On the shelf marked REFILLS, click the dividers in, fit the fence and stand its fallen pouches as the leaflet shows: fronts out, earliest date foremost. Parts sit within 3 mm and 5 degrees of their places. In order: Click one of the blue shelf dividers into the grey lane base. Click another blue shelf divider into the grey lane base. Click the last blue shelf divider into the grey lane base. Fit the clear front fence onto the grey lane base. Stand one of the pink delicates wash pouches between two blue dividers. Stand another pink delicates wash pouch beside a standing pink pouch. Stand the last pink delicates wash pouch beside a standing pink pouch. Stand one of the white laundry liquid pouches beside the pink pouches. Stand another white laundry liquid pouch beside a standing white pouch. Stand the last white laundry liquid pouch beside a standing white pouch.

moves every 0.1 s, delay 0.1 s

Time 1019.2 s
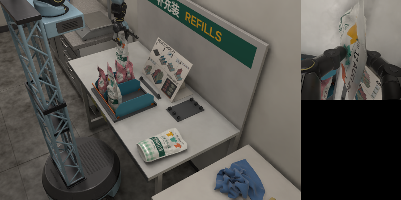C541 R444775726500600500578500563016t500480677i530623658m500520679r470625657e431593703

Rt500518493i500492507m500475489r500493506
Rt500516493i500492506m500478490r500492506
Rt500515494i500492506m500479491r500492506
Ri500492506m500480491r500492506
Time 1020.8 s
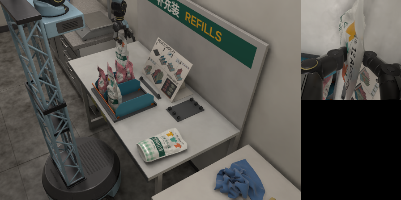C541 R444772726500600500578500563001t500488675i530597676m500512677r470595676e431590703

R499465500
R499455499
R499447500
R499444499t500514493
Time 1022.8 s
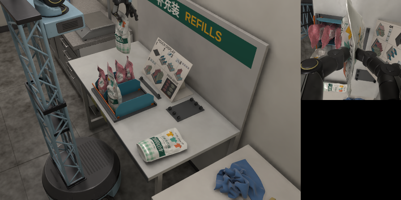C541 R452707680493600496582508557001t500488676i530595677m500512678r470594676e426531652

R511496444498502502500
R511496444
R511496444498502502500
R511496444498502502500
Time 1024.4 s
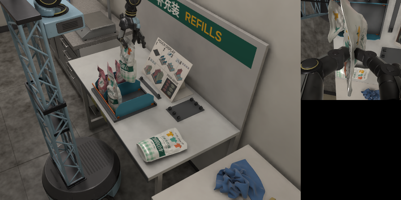C541 R465717613486599493585516551000t500488676i530595677m500512678r470594676e449533616

R499546502
R499547501
R498546500
R499545501
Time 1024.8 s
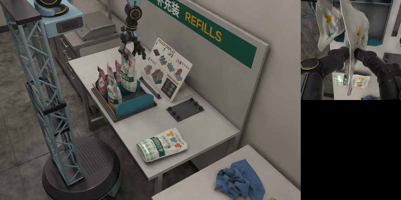C541 R465738614486599492585516551000t500488676i530595677m500512678r470594676e466551622

R499544501
R498545500
R497541498
R496532497
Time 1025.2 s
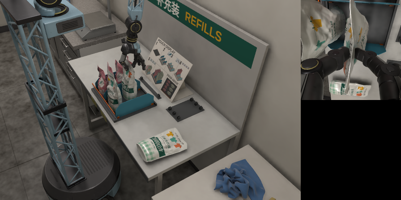C541 R464757614486599492585516551001t500488676i530595677m500512678r470594676e479571626

R495522496m500477489
R494516496t500515493
R494512496
R495510497m500476488
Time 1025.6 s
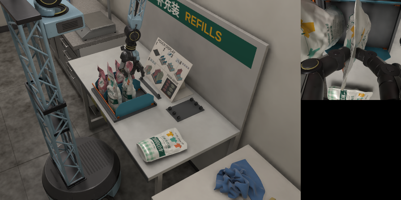C541 R462768613486599493585516551001t500489675i530595677m500513678r470594676e485584627

R497508499
hold
R500502500
hold
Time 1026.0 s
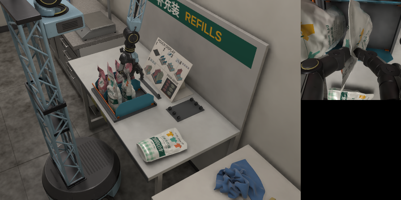C541 R461770612487599493585515551001t500490675i530595677m500514679r470594676e486587628

hold
hold
hold
Rt500509497m500472486
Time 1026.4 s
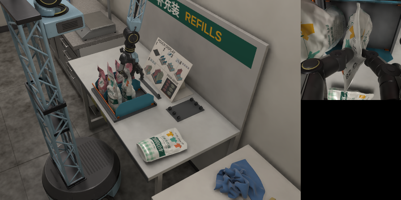C541 R461770612487599493585515551000t500495672i530595677m500517680r470594676e486587628

hold
R500504500t500506498i500501499m500472486r500501499
R501504501t500496501i500510495m500482490r500511495
R501503502t500482505i500519489m500498495r500520489
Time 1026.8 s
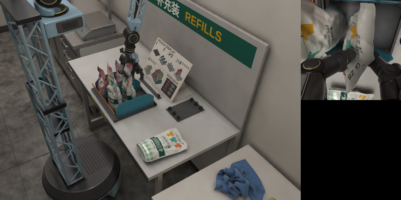C541 R461771612487599493585515551000t500498670i530595676m500519681r470595676e486587628

R502501502t500473507i500521487m500507497r500522486
R502500501t500475506i500518488m500511499r500519486
R502495501t500479504i500513490
R501487500t500490501m500504500
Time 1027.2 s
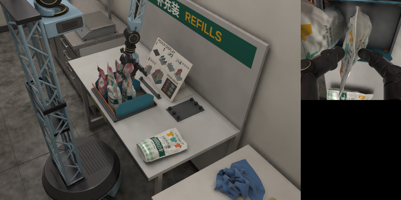C541 R462771613487599493585515551028t500474676i530619662m500525678r470621660e487588628

R500476500t500499500
R499467500t500503499m500499500r500501499
R500456500
R502452496500502500500
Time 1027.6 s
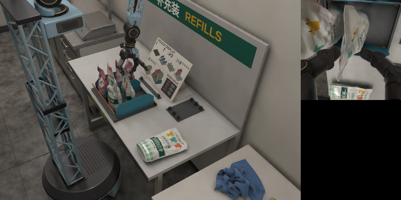C541 R462760613487599493585515551034t500470676i530624657m500527678r470624657e483579627

R508460484499507499500
R514475470498512498500t500501500
R521492458497516498500
R525502452496518497500
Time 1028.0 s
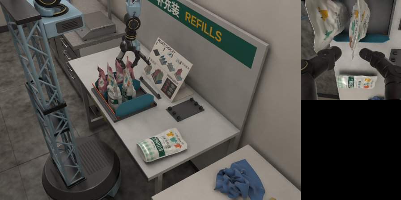C541 R466746605489599492590514541032t500471676i530624657m500526678r470624657e475562619

R525506450496520497500
R524505451496520497500
R523504451495520497500
R524504451495519497500
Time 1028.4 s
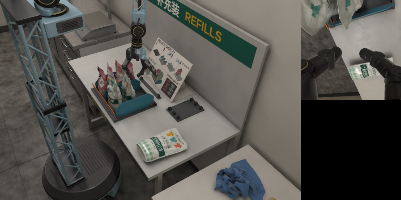C541 R475748584490599490598512514032t500471676i530624657m500526678r470624657e478564605

R525504451495519497500
R526505451495519497500
R525508450494520497500
R525512452494522498500
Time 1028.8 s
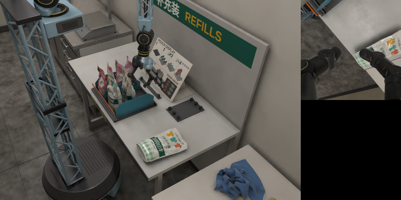C541 R485750564490599486599508485032t500471676i530624657m500526678r470624657e480567595

R524517454493523499500
R523521456493524499500
R522526457492524499500
R521529458492524500500
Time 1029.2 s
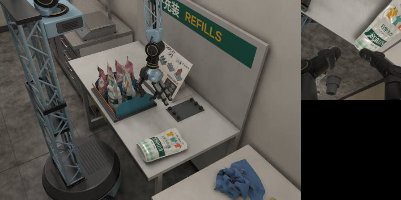C541 R494757545485597482588505453032t500471676i530624657m500526678r470624657e486578591

R520533462493525501500
R520536465493525501500
R518539467493525502500
R517540469493523502500
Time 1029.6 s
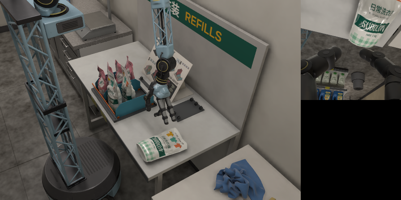C541 R502771529476595480566501425032t500471676i530624657m500526678r470624657e493599590

R516540470495517501500
R516537471496510500500
R513533474498504500500
R510527479
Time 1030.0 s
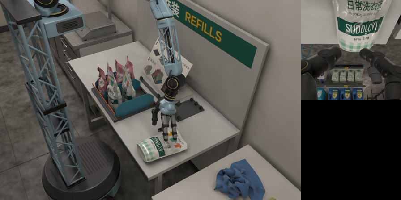C541 R508786517468593480548497412032t500471676i530624657m500526678r470624657e497623586

R507519485
R504511491
hold
R500501500500500499500
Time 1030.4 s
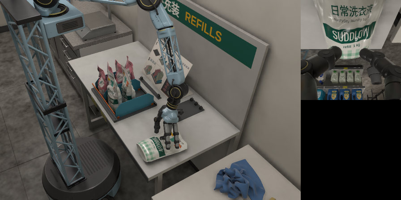C541 R511793511468593480548497412032t500471676i530624657m500526678r470624657e496634581

hold
hold
hold
hold
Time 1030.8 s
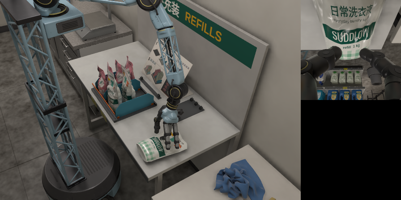C541 R510794511469593480548497412032t500471676i530624657m500526678r470624657e496634581

Rt500497501i500499501m500503501r500499501
Rt500483506i500491507m500519505r500491508
Rt500459506i500481514m500538505r500479515
Rt500444500i500476516m500554500r500471518
Rt500453494i500475513m500540496r500476513
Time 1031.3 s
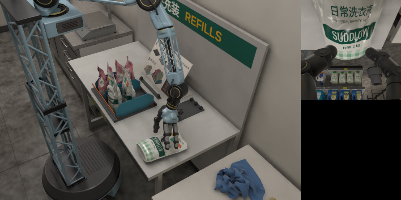C541 R510794511469593480548497412068t500455681i530615665m500546683r470615665e496634581

Rt500470493i500483508m500525495r500486507
Rt500487496m500511497
Rm500506498
Rt500498499r500499500
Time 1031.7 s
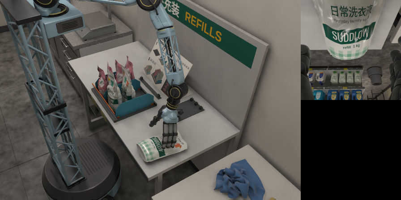C541 R510794511469593480548497412152t500409677i530591678m500588679r470592678e496634581

R500502500
R500507500
R500516500500499500500
R501527501499498499500
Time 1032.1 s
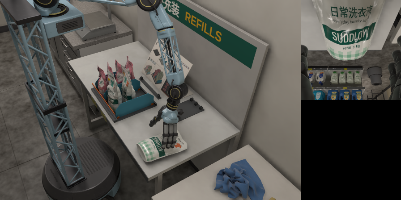C541 R511795511469593480548497412152t500407676i530591678m500590678r470590678e496635581

R501536502499498499500
R500542503499498499500
R499540503
R499533503499498499500
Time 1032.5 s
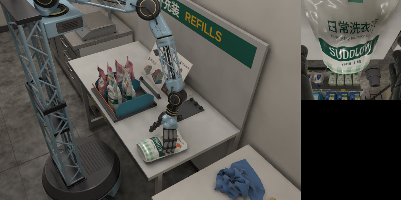C541 R511808512469593478550496413152t500407676i530591678m500590678r470591678e495648580

R500523502
R500515501
R500509500
hold
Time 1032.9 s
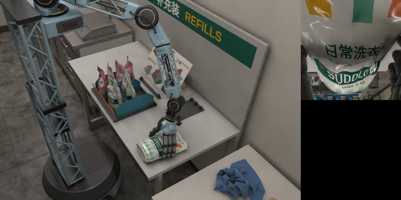C541 R511819513470593477551495414152t500407676i530591678m500590678r470591678e493658580

hold
hold
hold
R500500500
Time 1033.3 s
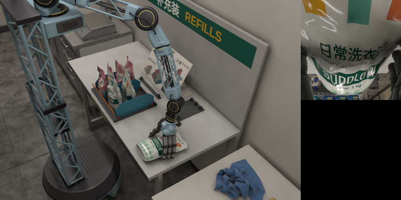C541 R511820512471593477551495414152t500407676i530591678m500590678r470591678e493659580

hold
hold
Rt500503500i500497500m500497500r500497500
Rt500506500i500493500m500494500r500494500
R500500500t500509500i500491500m500491500r500491500
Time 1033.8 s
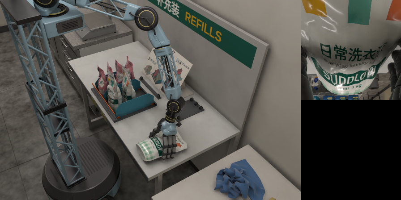C541 R511820512471593477551495414152t500409676i530589678m500588678r470588678e493659580

Rt500510500i500489500m500491500r500490500
R500500500t500510500i500488501m500490500r500490500
Rt500509500i500487501m500489500r500490500
Rt500503500i500487500m500488500r500489499
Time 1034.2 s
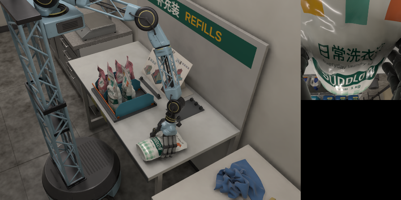C541 R511820512471593477551495414136t500419676i530579678m500578678r470576678e493659580

R500499501t500495500i500500501m500488500r500488500
Rm500487500r500488500
Rm500499501r500487501
Rr500486501
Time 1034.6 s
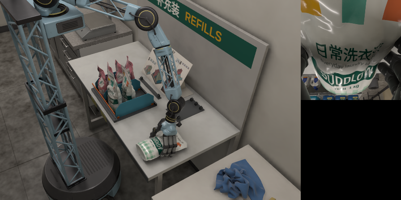C541 R511820512471593477551495414132t500413675i530578678m500568677r470566677e493659580

R500499501i500499500r500487501
Rt500510501m500497500r500499500
R500499501t500519503i500494501m500492500r500496500
Rt500528504i500489502m500487501r500491500
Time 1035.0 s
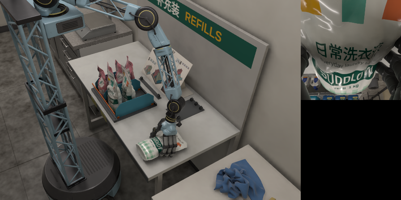C541 R511820512471593477551495414130t500417676i530578678m500570678r470562678e493659580

R500499501t500529502i500486502m500485501r500486500
R500499500t500524501i500487502m500487501r500486500
R500499500t500519500i500488501m500489500r500486500
Rt500517499i500489500m500489499r500486499
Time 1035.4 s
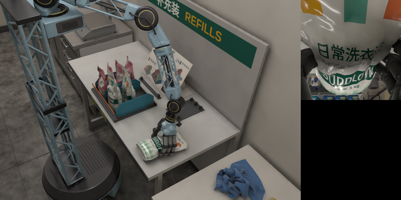C541 R511819512471593477551495414100t500437678i530568680m500560679r470556678e493659580

Rt500517499i500489500m500488499r500486499
Rt500519498i500489500m500487499r500485499
Rt500519498i500488500m500486500r500483499
Rt500520497i500488499m500486499r500483498
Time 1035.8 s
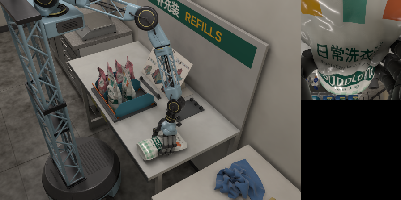C541 R511819512470593477551495414089t500443677i530561679m500554678r470551678e493659580

Rt500519497i500488499m500486499r500483498
Rt500521497i500487499m500485498r500481498
Rt500520497i500487499m500484498r500481498
Rt500515499i500489500m500487499
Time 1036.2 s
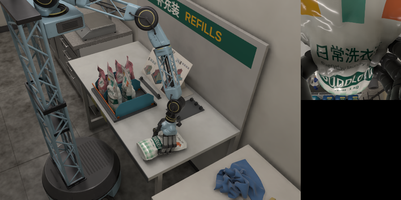C541 R511819512470593477551495414076t500449675i530555678m500548678r470545678e493659580

Rt500511500i500492500m500490500r500486499
Rt500507500i500494500m500492500r500488499
Rt500505500i500496500m500494500r500490499
Rt500505500i500497500r500490499
Rt500505500i500497500m500495499r500491499
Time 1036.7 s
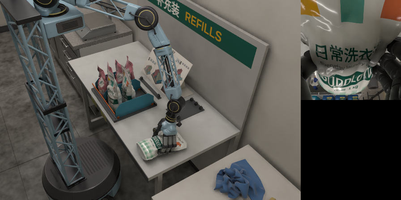C541 R511819512470593477551495414079t500445676i530553678m500547678r470544678e493659580

hold
Rt500510500i500495500m500493499r500490499
Rt500515500i500493500m500490499r500487499
Rt500521499i500490500m500487499r500485498
Rt500521499i500489500m500487499r500484498
